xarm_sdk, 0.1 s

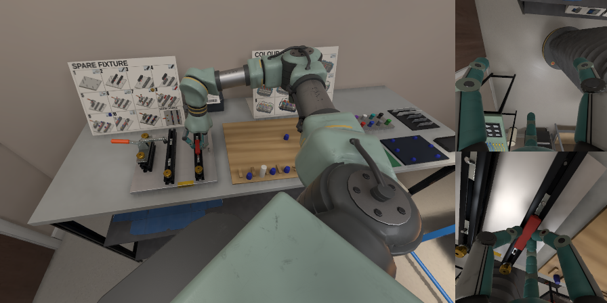R 486 -283 65, 0 8 -100, -59 -81 -7, 12, tips 0 -25 147, 8 4 146, -6 5 147. L 307 333 323, 0 0 -100, 0 -100 0, 142, tips 0 82 147, 71 -41 147, -71 -41 147. Base. Head -43 49. Camera 82 -53 548, 48 -45 -75, -68 -74 0
right.set_servo_cartesian([485.9, -282.6, 65.2, -176.1, 2.7, -36.0])
right.set_gripper_position(69)
right.move_thumb(0.0, -24.7, 146.9)
right.move_index(7.8, 4.4, 145.8)
right.move_middle(-6.2, 4.6, 146.6)
left.set_servo_cartesian([306.8, 332.7, 323.5, 179.9, 0.0, 0.1])
left.set_gripper_position(850)
left.move_thumb(0.0, 82.0, 146.6)
left.move_index(71.1, -41.0, 146.5)
left.move_middle(-71.1, -41.0, 146.5)
base.move(0.0, 0.0, 0.0)
head.move(-42.6, 48.8)

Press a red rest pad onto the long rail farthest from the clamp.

right.set_servo_cartesian([485.4, -282.5, 59.0, -176.1, 2.7, -36.0])
right.set_gripper_position(2)
right.move_thumb(0.0, -13.5, 142.7)
right.move_index(5.2, -1.3, 143.5)
right.move_middle(-2.6, -3.3, 143.2)
left.set_servo_cartesian([306.9, 332.6, 323.4, 179.9, 0.0, 0.1])
base.move(0.1, 0.0, 0.0)
